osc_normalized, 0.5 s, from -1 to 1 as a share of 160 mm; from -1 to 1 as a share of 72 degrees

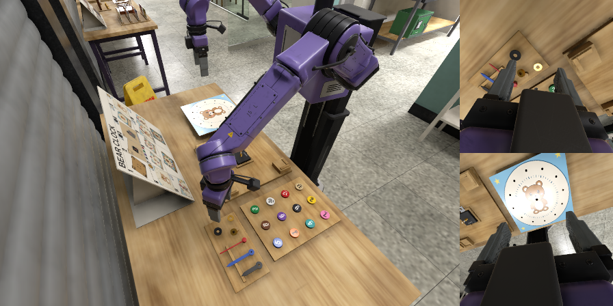R 481 -91 255, 0 0 -100, 0 -100 0, 94. L 566 424 85, 0 -1 -100, -65 -76 1, 65. Base. Camera 636 738 646, -21 -65 -73, -95 32 -2

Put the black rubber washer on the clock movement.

[0.000, 0.000, 0.000, 0.000, 0.000, 0.000, -1.00, 0.083, 0.133, -0.189, 0.000, 0.002, 0.037, -0.38, 0.000, 0.000, 0.000]
